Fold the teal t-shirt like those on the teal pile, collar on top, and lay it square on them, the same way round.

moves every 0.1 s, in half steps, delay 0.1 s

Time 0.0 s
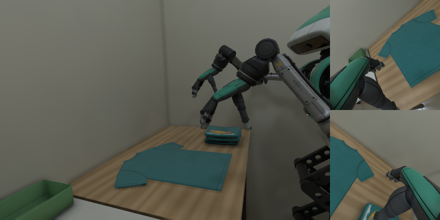C508 R552519502500600500410500544096t515488623i521606624m504606625r487607622l472604602e633498546 L545531393500600500589500455096t515512623i521394624m504394625r487393622l472396602e612547352

hold
B502503500
B506511501
B511522503
R493502493 B516532504
B521541505
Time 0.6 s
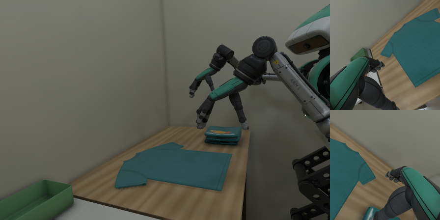C508 R544518495500600500410500544096t515488623i521606624m504606625r487607622l472604602e625498540 L538531386500600499590500456096t515512623i521394624m504394625r487393622l472396602e604547346

B525549506
B527554507
L499500498 B528556507
B529557507
B528555506
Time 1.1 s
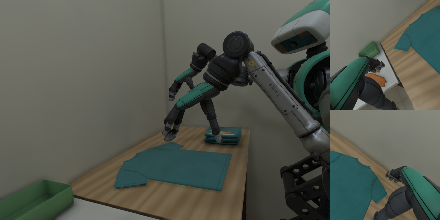C508 R517519472500600500409500541096t515488623i521606624m504606625r487607622l472604602e597498519 L513531363500600500591500458096t515512623i521394624m504394625r487393622l472396602e581547324

B526551506
B523545506
B519537505
R505498504 B514527503
B508517502
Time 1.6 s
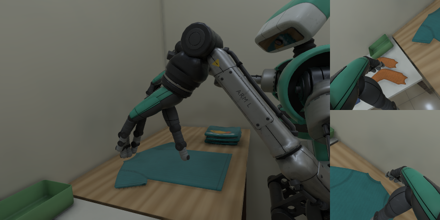C508 R496519453501600500408500540096t515488623i521606624m504606625r487607622l472604602e575498502 L494532344501600500592500460096t515512623i521394624m504394625r487393622l472396602e563547308

hold
hold
hold
hold
hold
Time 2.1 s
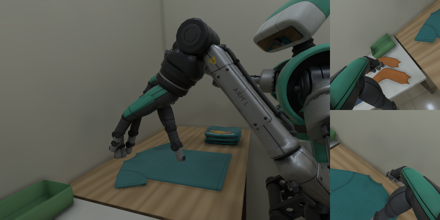C508 R495519453500600500408500540096t515488623i521606624m504606625r487607622l472604602e574498501 L494531344500600500592500460096t515512623i521394624m504394625r487393622l472396602e562547306

hold
hold
hold
hold
R500502497497500500500
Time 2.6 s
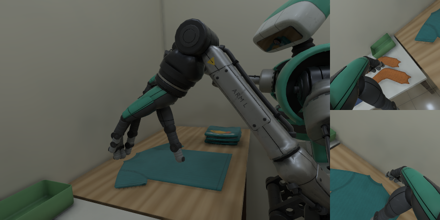C508 R495519453500600500408500540096t515488623i521606624m504606625r487607622l472604602e574498501 L494531343500600500592500460096t515512623i521394624m504394625r487393622l472396602e562547306

R500506490493498497500
R503510480488498497500e501502502
R506514471482496496500e502500503
R507516463474496494500e504502505
R509520454467496492500e502506506
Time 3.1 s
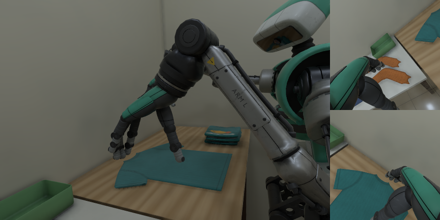C508 R496522446504599486407509537096t515488623i521606624m504606625r487607622l472604602e574499502 L494531343500600500592500460096t515512623i521394624m504394625r487393622l472396602e562547306

R513520446462498488500e503508508
R517518438455498486500e503510508
R521508430448500483500e506510508
R525502425441504481500e507512510
R528494423435508475500e507512510
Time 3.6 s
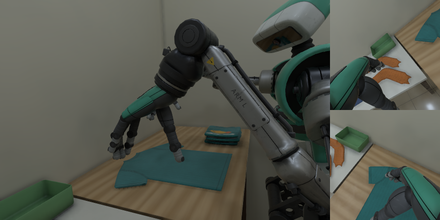C508 R501525426517582445410536526096t515488623i521606624m504606625r487607622l472604602e575501503 L494531343500600500592500460096t515512623i521394624m504394625r487393622l472396602e562547306

R526482424432510471500e507514513
R523468429427514464500e507516513
R517456435423520459500e508518511
R508440447420526454500e511514512
R497434462417528447500e509516513
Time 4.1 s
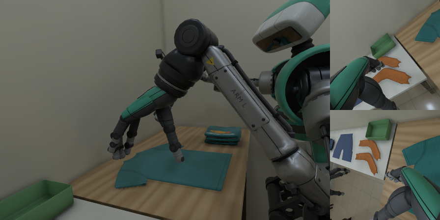C508 R507513406521521405432573501096t515488623i521606624m504606625r487607622l472604602e577505506 L494531343500600500592500460096t515512623i521394624m504394625r487393622l472396602e562547306

R483430480417532440500e509520513
R463432500417536434500e509520513
R448438520419538430500e511518512
R435454540419540426500e511520512
R432466549417542420500e511520512
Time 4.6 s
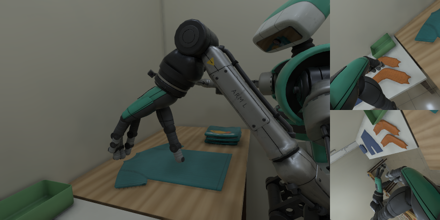C508 R494493408477447419476584452096t515488623i521606624m504606625r487607622l472604602e579509509 L494531343500600500592500460096t515512623i521394624m504394625r487393622l472396602e562547306

R437482543417538412500e507522507
R452498525416532405500e502522499
R467520509417528400500
R483548500421526394500
R498576494430524393500e497522492
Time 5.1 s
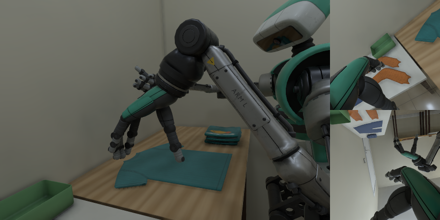C508 R480496417410462479510530405096t515488623i521606624m504606625r487607622l472604602e580514509 L494531343500600500592500460096t515512623i521394624m504394625r487393622l472396602e562547306

R516596488438522394500e497524492
R536608481446520396500e497522492
R556612474456520399500
R575608470466518401500
R592602470473516406500
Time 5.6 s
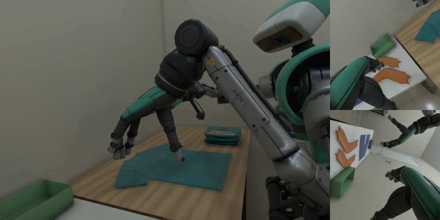C508 R491529412413550497491478403096t515488623i521606624m504606625r487607622l472604602e579520507 L494531343500600500592500460096t515512623i521394624m504394625r487393622l472396602e562547306

R602590473481514412500
R607576477488512419500
R605562481494510428500
R601550486499506437500
R593538492502504444500
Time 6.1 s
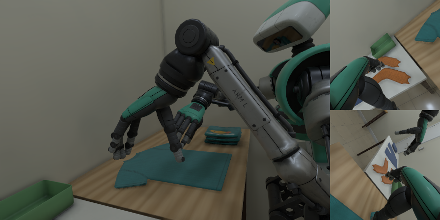C508 R522550406467594496466484408096t515488623i521606624m504606625r487607622l472604602e579523506 L494531343500600500592500460096t515512623i521394624m504394625r487393622l472396602e562547306

R581528496504504455500
R566518496506502464500
R552512500504502472500
R536506501503502480500
R518504501502500489500
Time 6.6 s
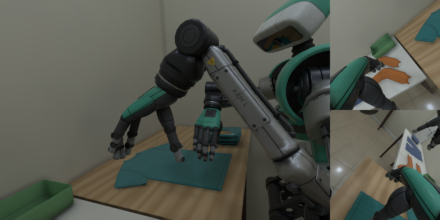C508 R540556406498600500460499408096t515488623i521606624m504606625r487607622l472604602e579524505 L494531343500600500592500460096t515512623i521394624m504394625r487393622l472396602e562547306

hold
hold
hold
hold
R500502500t500501500i500499500r500499500l500499500 L495502511500506500500t500499500i500501500r500501500l500501500e503488490
R500504500t500502501i500498501m500498500r500498500l500499501 L491506521500512500500t500498501i500502501m500502500r500503500l500502501e506478481
